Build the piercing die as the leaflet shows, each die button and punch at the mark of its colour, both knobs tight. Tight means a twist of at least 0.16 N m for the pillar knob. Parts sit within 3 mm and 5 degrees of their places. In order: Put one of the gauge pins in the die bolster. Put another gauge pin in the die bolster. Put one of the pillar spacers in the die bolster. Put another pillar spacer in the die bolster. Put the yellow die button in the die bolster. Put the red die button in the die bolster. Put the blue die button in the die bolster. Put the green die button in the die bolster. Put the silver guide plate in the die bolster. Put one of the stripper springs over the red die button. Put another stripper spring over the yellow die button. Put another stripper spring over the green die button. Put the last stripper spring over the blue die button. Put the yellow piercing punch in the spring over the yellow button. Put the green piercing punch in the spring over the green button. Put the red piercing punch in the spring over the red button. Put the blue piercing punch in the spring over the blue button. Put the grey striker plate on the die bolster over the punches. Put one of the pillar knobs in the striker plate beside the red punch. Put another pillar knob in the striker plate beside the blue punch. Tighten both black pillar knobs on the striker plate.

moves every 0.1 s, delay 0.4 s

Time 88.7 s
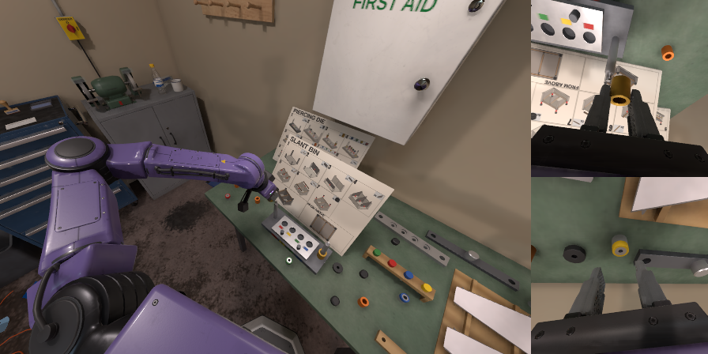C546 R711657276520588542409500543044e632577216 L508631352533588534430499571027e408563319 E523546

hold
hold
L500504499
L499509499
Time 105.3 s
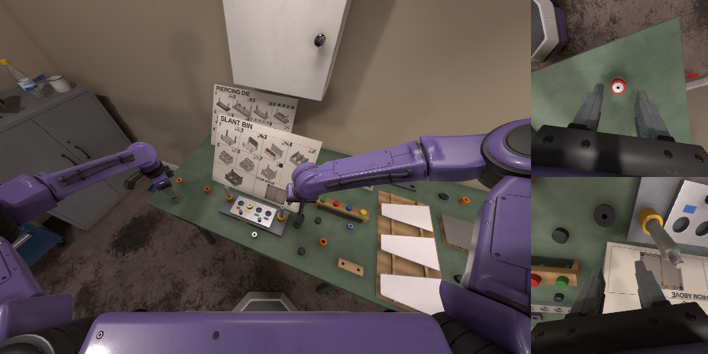C552 R532647334501597525400500504043e597548294 L402657351500600500439500579044e379571277 E500552

R562514480491500499500e538521457
R560513482491501499500
R557513483491501500500
R546510487493500500500
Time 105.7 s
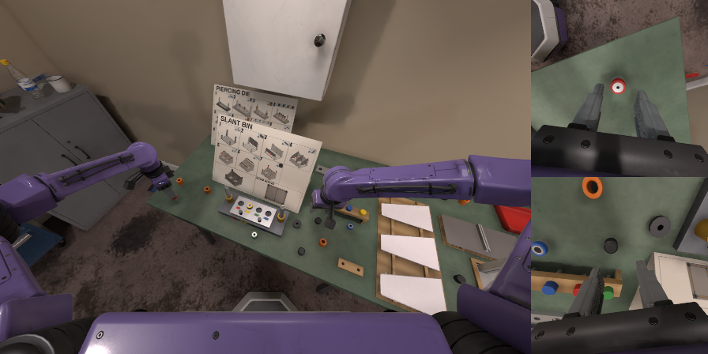C552 R552651327500599515400499504044e614553282 L402657351500600500439500579044e379571277 E500552

R533508490495500500500
R519504495497500499500
hold
hold
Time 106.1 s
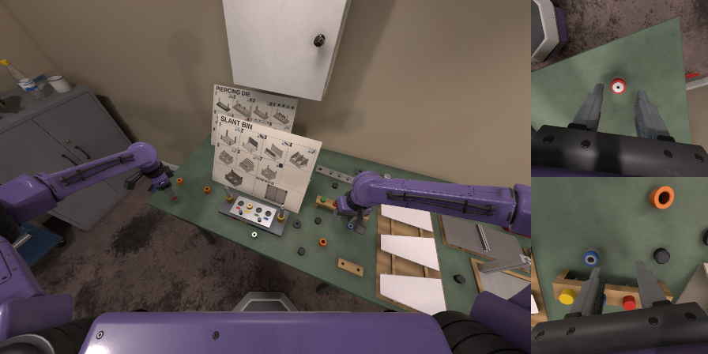C552 R573655321500600505400500504044e626560267 L402657351500600500439500579044e379571277 E500552

hold
hold
hold
hold
